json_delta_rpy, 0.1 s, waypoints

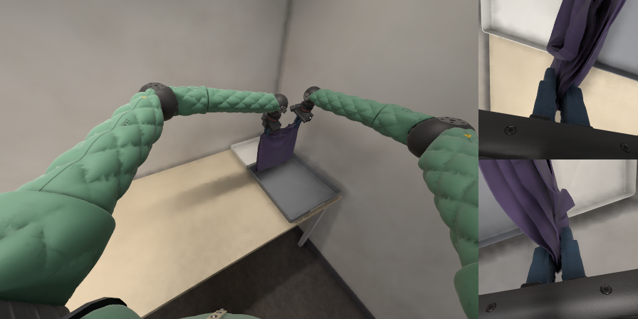R 1079 -219 329, 24 17 -95, 78 55 30, 8. L 950 -39 330, 25 16 -95, -78 -55 -30, 7. Base. Camera 156 8 823, 74 10 -66, 13 -99 0

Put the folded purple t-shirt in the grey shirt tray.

{"right": {"position": {"x": -11.3, "y": -5.8, "z": -13.3}, "rotation": {"roll": 0.1, "pitch": -0.1, "yaw": 0.0}, "grip": 0.06}, "left": {"position": {"x": -7.2, "y": -4.8, "z": -13.0}, "rotation": {"roll": -0.1, "pitch": -0.1, "yaw": -0.1}, "grip": 0.05}, "base": {"forward": 0.1, "left": 0.0, "turn_left": 0.0}}
